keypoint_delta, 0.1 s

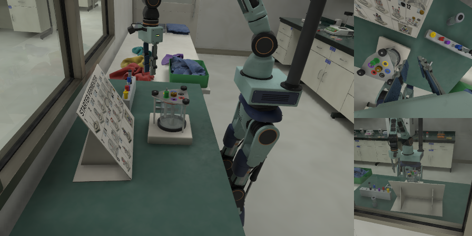R -89 392 1090, 0 100 0, -66 0 75, 33. Base. Camera 642, 4 50 87, 100 -8 0

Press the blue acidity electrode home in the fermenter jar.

R473507543503500503495500496
